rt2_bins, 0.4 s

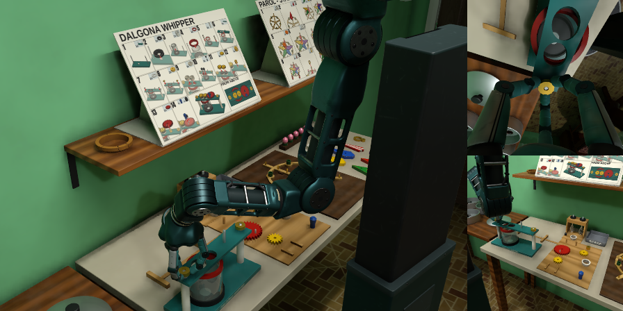R 239 308 942, 0 1 -100, -100 -2 0, 22, tips 0 -18 152, 17 10 152, -17 10 153. Base. Camera -524 797 1698, 68 -57 -45, -64 -77 0

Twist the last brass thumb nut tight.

0 128 127 127 129 127 68 244 128 131 126 126 126 126 132 126 126 128 128 128
